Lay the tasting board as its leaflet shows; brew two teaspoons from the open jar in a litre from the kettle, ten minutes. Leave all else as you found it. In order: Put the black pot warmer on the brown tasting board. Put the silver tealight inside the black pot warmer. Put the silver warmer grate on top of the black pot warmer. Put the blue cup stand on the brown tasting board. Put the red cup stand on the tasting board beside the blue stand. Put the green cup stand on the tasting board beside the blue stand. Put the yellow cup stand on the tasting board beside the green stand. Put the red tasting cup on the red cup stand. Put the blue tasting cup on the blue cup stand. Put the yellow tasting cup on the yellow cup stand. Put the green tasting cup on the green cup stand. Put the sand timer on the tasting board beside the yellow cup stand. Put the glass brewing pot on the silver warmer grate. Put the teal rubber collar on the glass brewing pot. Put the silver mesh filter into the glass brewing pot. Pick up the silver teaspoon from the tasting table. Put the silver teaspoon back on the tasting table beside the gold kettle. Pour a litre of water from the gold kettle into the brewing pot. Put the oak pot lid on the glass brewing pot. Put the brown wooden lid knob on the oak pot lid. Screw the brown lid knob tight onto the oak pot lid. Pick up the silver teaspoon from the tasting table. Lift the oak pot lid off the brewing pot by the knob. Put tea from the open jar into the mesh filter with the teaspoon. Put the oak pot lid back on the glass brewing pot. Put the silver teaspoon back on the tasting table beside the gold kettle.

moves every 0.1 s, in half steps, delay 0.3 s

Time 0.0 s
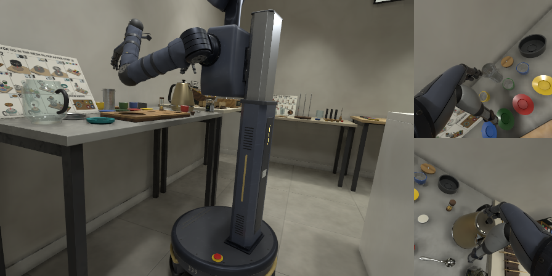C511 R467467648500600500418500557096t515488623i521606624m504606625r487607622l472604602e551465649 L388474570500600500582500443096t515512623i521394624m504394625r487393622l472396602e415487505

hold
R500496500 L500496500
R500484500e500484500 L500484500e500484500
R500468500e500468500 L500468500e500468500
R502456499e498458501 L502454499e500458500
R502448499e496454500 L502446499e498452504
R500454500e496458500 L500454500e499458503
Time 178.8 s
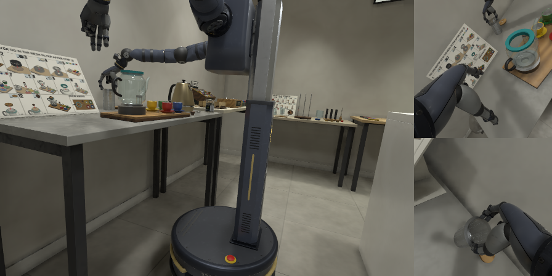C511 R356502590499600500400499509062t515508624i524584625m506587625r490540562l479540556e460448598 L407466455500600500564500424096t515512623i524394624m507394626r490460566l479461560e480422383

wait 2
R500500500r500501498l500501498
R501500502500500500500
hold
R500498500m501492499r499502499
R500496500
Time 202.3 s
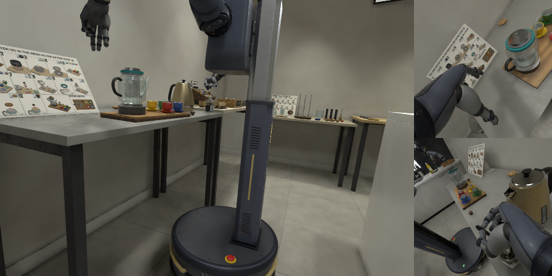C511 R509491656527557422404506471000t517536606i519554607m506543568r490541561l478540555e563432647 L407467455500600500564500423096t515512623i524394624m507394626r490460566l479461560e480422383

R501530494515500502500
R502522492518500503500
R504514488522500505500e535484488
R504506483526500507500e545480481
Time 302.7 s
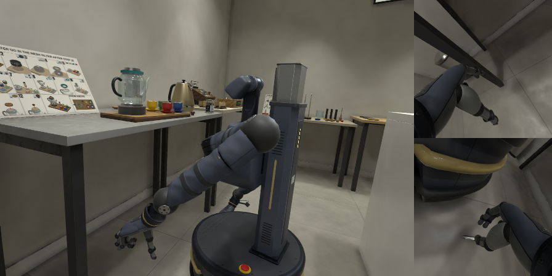C511 R546712587500600500424500434024t515527624i523566626m507566625r490541566l479539559e617608600 L453624406500600500594500466096t515512623i524394624m507394626r490460566l479461560e534523386

Rt500495501i500507501m499495497
Rt500482502i498520502m498483484
Rt500470501i495531500m499479468
Rt500467498i495530497m501484459
Rt500477496i494519496m501494467
Rm501500484
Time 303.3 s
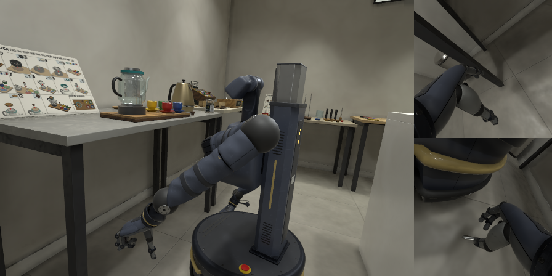C511 R546712587500600500424500434042t515511627i521586628m505549608r490541566l479539559e617608600 L453624406500600500594500466096t515512623i524394624m507394626r490460566l479461560e534523386

Rm500500493
hold
Rt500503501i499497501
R500502500501496502500
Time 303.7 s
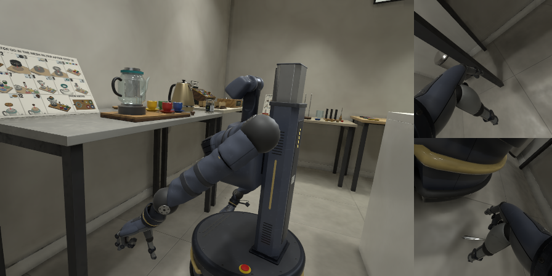C511 R546712587500600500424500434071t515488623i516605624m506544576r490541566l479539559e617608600 L453624406500600500594500466096t515512623i524394624m507394626r490460566l479461560e534523386

R498504501502492503500t500510501i500496501
R497506502504486507500t500508501i500489501
R499508503507482507500t500511500i500487499
R499510503508480509500t500510497i500488495
R498510504508478509500t500511490i500488486
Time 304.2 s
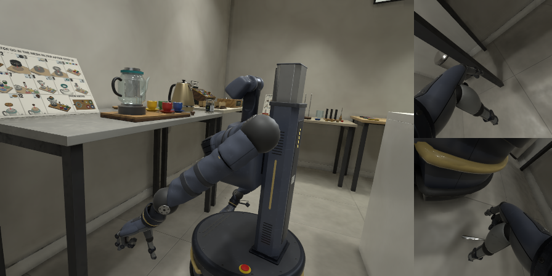C511 R546713588498600501427500431062t515495624i515601625m506543574r490541566l479539559e616608599 L453624406500600500594500466096t515512623i524394624m507394626r490460566l479461560e534523386

R498510504508478509500t501512483i501489484
R499512503508480509500t501509486i501490488
R498516501505484508500t501511491i502491495
R498520501504488507500t501511497i502491499
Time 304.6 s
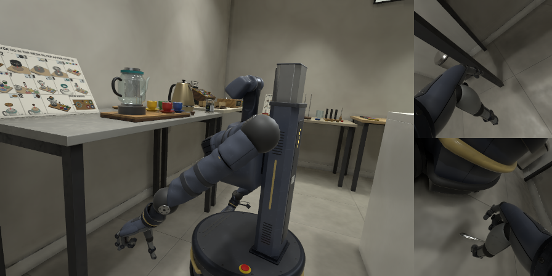C511 R545715589490599507439499420038t515509618i515581616m506543574r490541566l479539559e615610598 L453624406500600500594500466096t515512623i524394624m507394626r490460566l479461560e534523386

R500524500t501510499i501495500
R501528502t500507500i500495500
R500528500t499496499i499499499
R500528500t499497499i500496499m500500498r500500498l500500499
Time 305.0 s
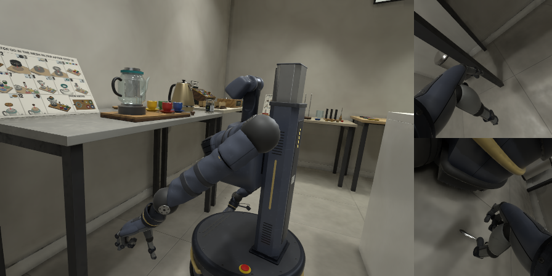C511 R545719589484598509449500414018t517523607i517570608m506543574r490541566l479539559e613613596 L453624406500600500594500466096t515512623i524394624m507394626r490460566l479461560e534523386

R500528500t501500500i500498500m500500501r500499500l500500501
R500526500m500500501r500500501l500500501
R500518500t501504500r500500501
R500512500t500501500i500498500
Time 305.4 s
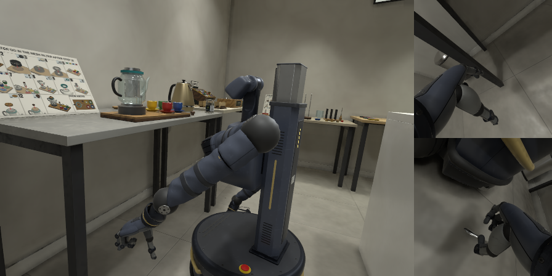C511 R545725589484598509449500414016t516523606i517566607m506543573r490540565l479539559e609618592 L453624406500600500594500466096t515512623i524394624m507394626r490460566l479461560e534523386

Rt500503499i501496499m500500498r500500498l500500498
Rt500501500i500499500m500501500r499500500l501500500
Rt500501500i500501500
Rr500500501l500500501
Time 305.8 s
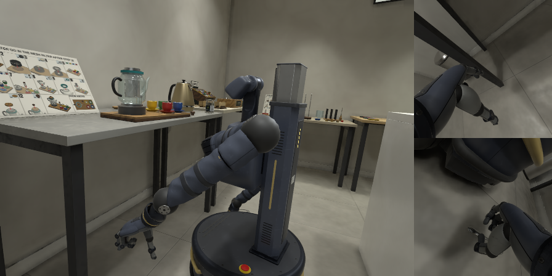C511 R545729589484598509448500414012t517527606i517565608m506543574r490540566l479539560e607619591 L453624406500600500594500466096t515512623i524394624m507394626r490460566l479461560e534523386

Rm500500501
R500504500
R501508502500498500500
R501514502
R501518502
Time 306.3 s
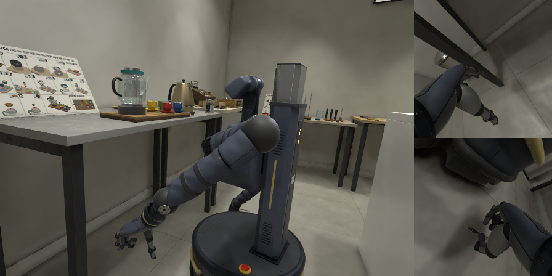C511 R545729589484598509449500414011t517528606i518565608m506544574r490540566l478539560e607619591 L453624406500600500594500466096t515512623i524394624m507394626r490460566l479461560e534523386

R500518500
R500514500
R500510500
hold
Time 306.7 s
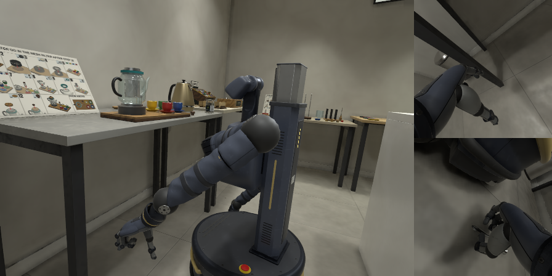C511 R545732589484598509449500414011t517528606i518565608m506544574r490540566l478539560e605621590 L453624406500600500594500466096t515512623i524394624m507394626r490460566l479461560e534523386

R500502500
hold
hold
hold
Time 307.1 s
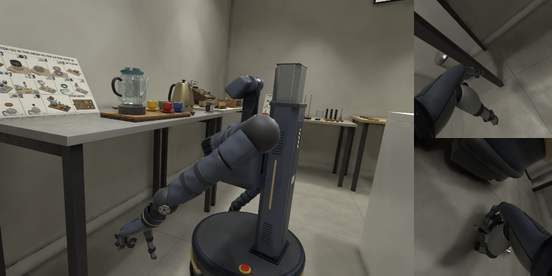C511 R545734589484598509449500414011t517528606i518565608m506544574r490540566l478539560e603623588 L453624406500600500594500466096t515512623i524394624m507394626r490460566l479461560e534523386

R500502500
R498504501
R498504501
R500504500t500501500i500499500
Rt500505500i500495500
hold
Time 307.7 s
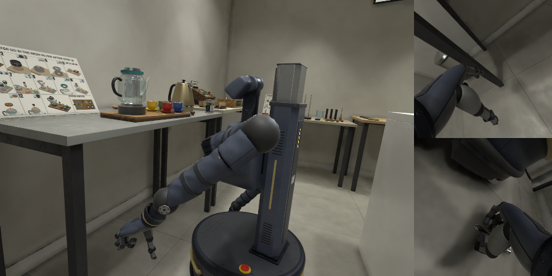C511 R545735589484598509449500414011t517528606i518565608m506544574r490540566l478539560e602623588 L453624406500600500594500466096t515512623i524394624m507394626r490460566l479461560e534523386

R501502502502500499500i500495500
Rt500502500i500495500
hold
Rt500502500i500495500
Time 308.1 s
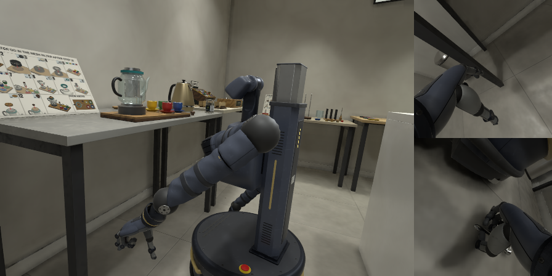C511 R545735589484598509449500414005t517533606i518562607m506544574r490540566l478539560e602623588 L453624406500600500594500466096t515512623i524394624m507394626r490460566l479461560e534523386

Rt500503500
Ri500495500
Rt500503500
Rt500499499i500499499
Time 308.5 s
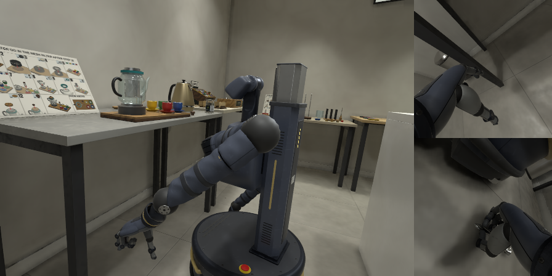C511 R545735589484598509449500414001t517535606i518558608m506544574r490540566l478539560e602623588 L453624406500600500594500466096t515512623i524394624m507394626r490460566l479461560e534523386

Rt501501498i501497498m500500498r500500498l500500498
Rt501504497i501495497m500500497r500500497l501500497
Rm500500497r500500497
Rt500503499i500497499m500500497r500500497l501501497
Rm500500497r500500497
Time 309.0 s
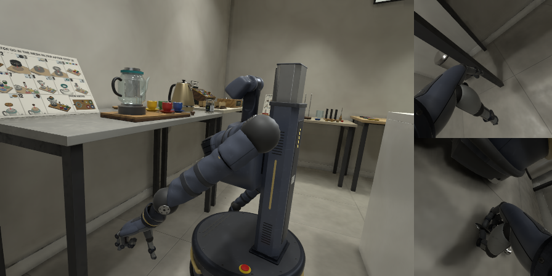C511 R545735589484598510449500414000t517535606i519557607m506544574r490540566l478539559e602623588 L453624406500600500594500466096t515512623i524394624m507394626r490460566l479461560e534523386

R500502500m500500497l500500498
Rm500500497r500501498l500500498
R500504500
hold
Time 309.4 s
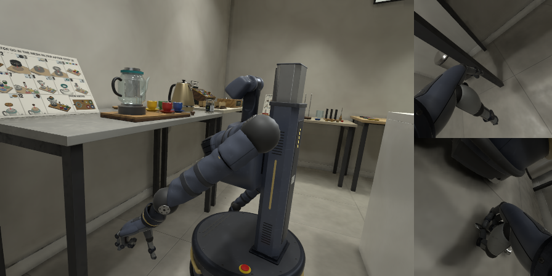C511 R545735590484598510449500414000t518536605i519556607m506544570r490540562l479540556e602623588 L453624406500600500594500466096t515512623i524394624m507394626r490460566l479461560e534523386

hold
R500500500
hold
R500498500
R500496500
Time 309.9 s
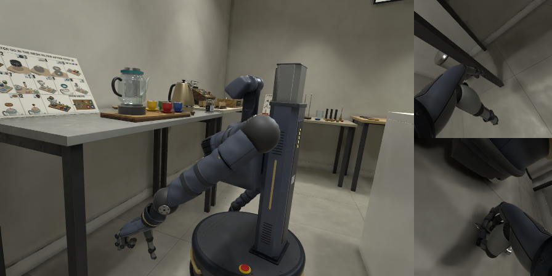C511 R545735590484598510449500414000t518536605i519556607m506544567r490541560l479540554e602623588 L453624406500600500594500466096t515512623i524394624m507394626r490460566l479461560e534523386

R500490500
R500484500i500498500r499501499
R500486500t500501500
R500492500
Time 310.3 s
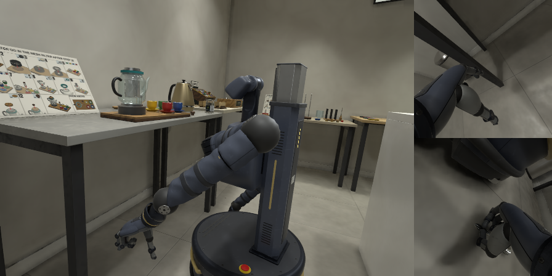C511 R545734590484598510449500414000t518537605i519555607m506544567r490541560l479540554e603622589 L453624406500600500594500466096t515512623i524394624m507394626r490460566l479461560e534523386

R499496498t500502499
hold
hold
hold
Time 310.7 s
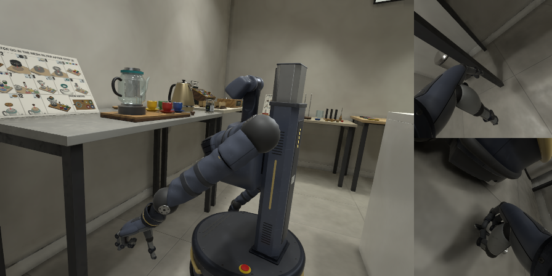C511 R545732590484598510449500414000t518536606i519555607m506544567r490542559l479540554e605621589 L453624406500600500594500466096t515512623i524394624m507394626r490460566l479461560e534523386

R500504500
R500508500i500498499
R500508500
R500508500
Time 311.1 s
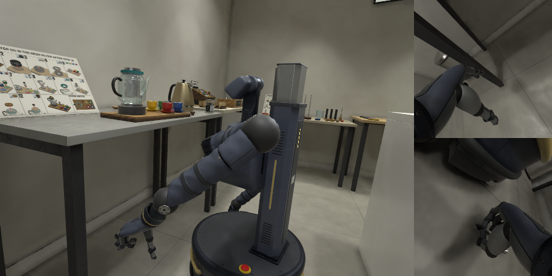C511 R545732589484598510449500414000t517536606i519555607m506544567r490542559l479540554e605621589 L453624406500600500594500466096t515512623i524394624m507394626r490460566l479461560e534523386

Rm500501499
R498504501
hold
hold
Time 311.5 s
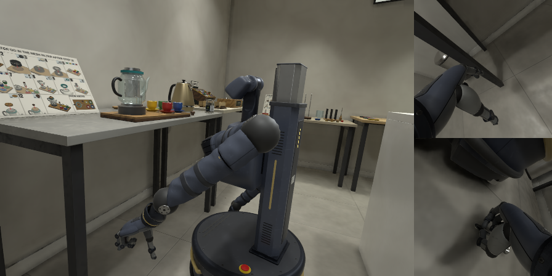C511 R545734589484598510449500414000t517536606i519555607m506544567r490542559l479540554e603622588 L453624406500600500594500466096t515512623i524394624m507394626r490460566l479461560e534523386

hold
hold
hold
hold
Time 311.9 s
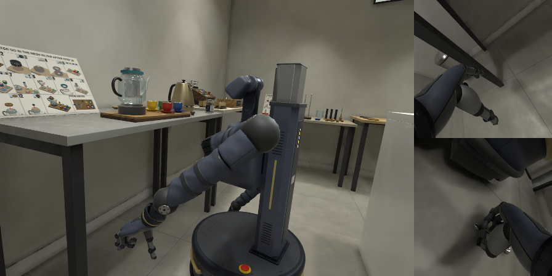C511 R545734590484598510449500414000t517536606i519555607m506545566r490542559l479540554e603623588 L453624406500600500594500466096t515512623i524394624m507394626r490460566l479461560e534523386

hold
hold
hold
hold
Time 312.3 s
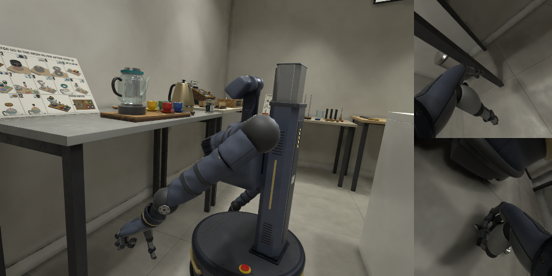C511 R545734590484598510449500414000t517536606i519555607m506545566r490542559l479540554e603623588 L453624406500600500594500466096t515512623i524394624m507394626r490460566l479461560e534523386

hold
hold
hold
hold
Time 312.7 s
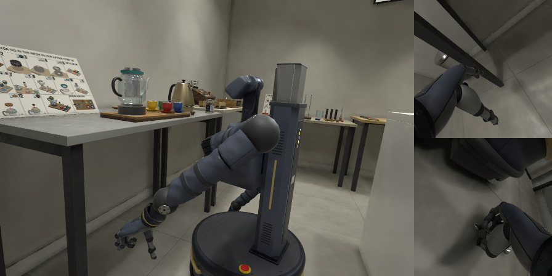C511 R545734590484598510449500414000t517536606i519555607m506545566r490542559l479540554e603623588 L453624406500600500594500466096t515512623i524394624m507394626r490460566l479461560e534523386

hold
hold
hold
hold
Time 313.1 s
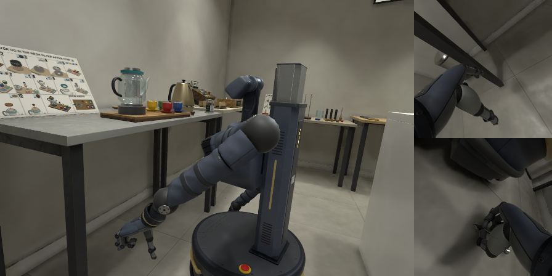C511 R545734590484598510449500414000t517536606i519555607m506545566r490542559l479540554e603623588 L453624406500600500594500466096t515512623i524394624m507394626r490460566l479461560e534523386

hold
R500498500
R500496500
R500494500
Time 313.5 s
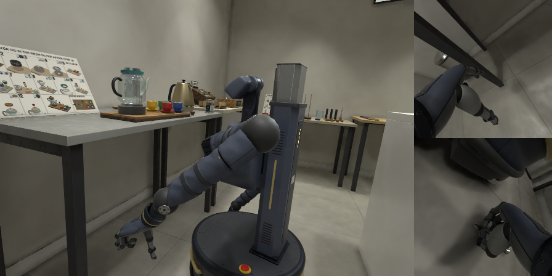C511 R545734590484598510449500414000t517536606i519555607m506545566r490542559l479540554e603623588 L453624406500600500594500466096t515512623i524394624m507394626r490460566l479461560e534523386

R500490500
R500484500
R503478501
R502476499
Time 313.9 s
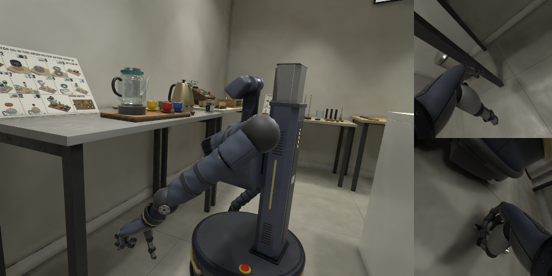C511 R545733589484598510449500414000t517536606i519555607m506545566r490542559l479540554e604622589 L453624406500600500594500466096t515512623i524394624m507394626r490460566l479461560e534523386

R500478500t501502500i500497499
R498484501
R500490500
Rt501503499
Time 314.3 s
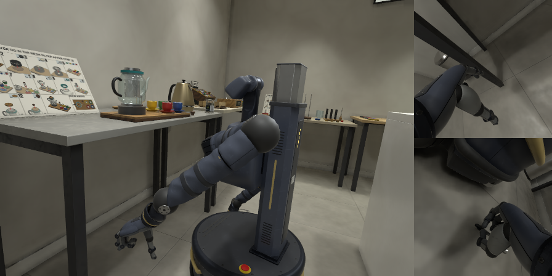C511 R545728589484598510449500414000t517536606i519555607m506545566r490542559l479540554e608619591 L453624406500600500594500466096t515512623i524394624m507394626r490460566l479461560e534523386

hold
hold
R500492500
R500480500
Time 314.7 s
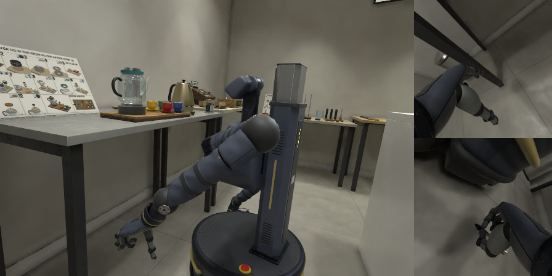C511 R545727590484598510449500414000t518536607i519554608m506545566r490542559l479540554e609618592 L453624406500600500594500466096t515512623i524394624m507394626r490460566l479461560e534523386

R503462501
R503444501
R501424502t500504498e537448540
R503410501e539436547
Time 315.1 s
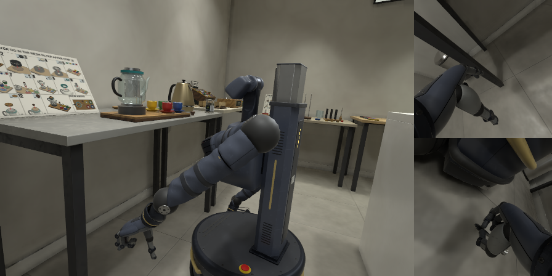C511 R545722590484598510449500414000t518536607i519554608m506545566r490542559l479540554e612615594 L453624406500600500594500466096t515512623i524394624m507394626r490460566l479461560e534523386

R503402501i501497499l500501500e536430546
R502400499l500501499
R501400502i501496498
R501400502t500505498
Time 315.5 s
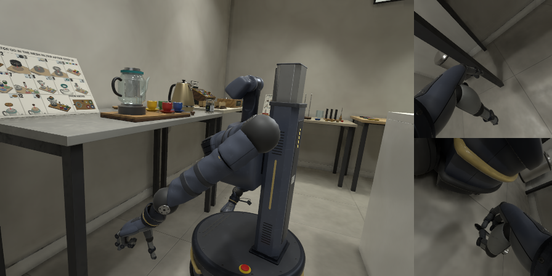C511 R546706590484598510449501414000t518536607i519554608m506545566r490542559l479540554e618606601 L453624406500600500594500466096t515512623i524394624m507394626r490460566l479461560e534523386

R503400501l501500501
R501398502m500499501l501499501
R501400502r500500501
R501400502
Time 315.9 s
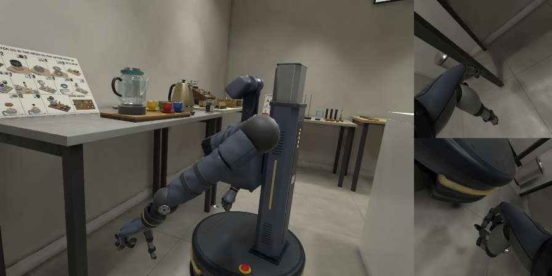C511 R546681590484598510449501414000t518537607i519554608m506545566r490542559l478541553e625584613 L453624406500600500594500466096t515512623i524394624m507394626r490460566l479461560e534523386

R501400502m500500501
R503400501
R503400501
R501400502
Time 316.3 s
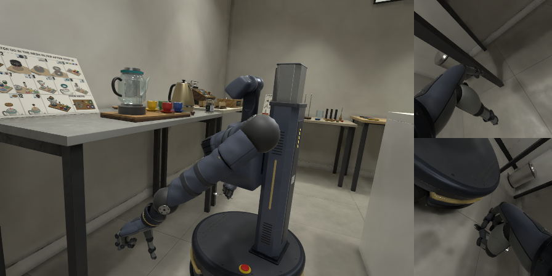C511 R547661590484598510449501414000t518537607i519554608m506544567r490542560l479540554e624567619 L453624406500600500594500466096t515512623i524394624m507394626r490460566l479461560e534523386

R500398504
R502400503
R502402503
R502406503e532428442
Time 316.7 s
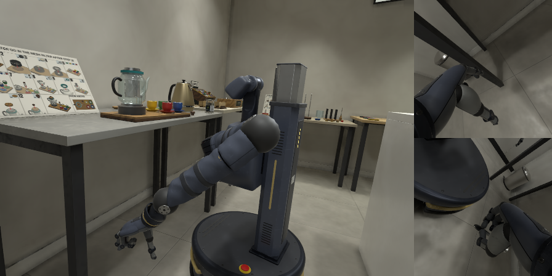C511 R547636590485598510449501414000t518537607i519554608m506544567r490542560l479540554e616530622 L453624406500600500594500466096t515512623i524394624m507394626r490460566l479461560e534523386

R501418502e528444447
R499436503e527464457
R499458506
R499474506498500501500
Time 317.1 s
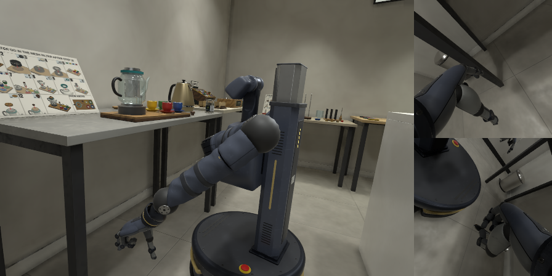C511 R548615590485598510449501414000t518537607i519554608m506544567r490542560l479540554e623514610 L453624406500600500594500466096t515512623i524394624m507394626r490460566l479461560e534523386

R499488503
Rm500500499
Rt500504498i500497499r500500499
hold
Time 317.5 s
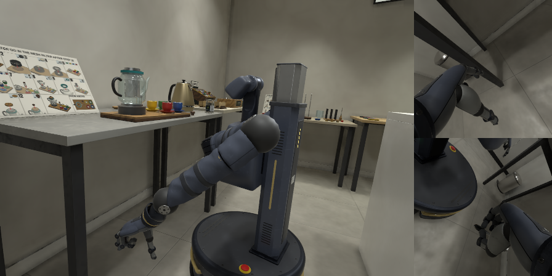C511 R548609591484598509449500414000t517537607i519554608m506544567r490542560l479540554e626511606 L453624406500600500594500466096t515512623i524394624m507394626r490460566l479461560e534523386

hold
hold
R500498500 L500498500
R500494500 L500494500
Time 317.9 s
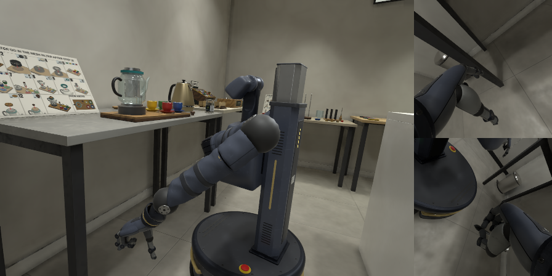C511 R548609591484598509449500414000t517537607i519554608m506544566r490542559l479540554e626512606 L453624406500600500594500466096t515512623i524394624m507394626r490460566l479461560e534523386

R500486500e503492501 L500486500e503490501
R500480500e502484503 L500480500e502480499
R500474500e499476503 L500476500e499474498
R500470500e498470501 L500470500e499468498
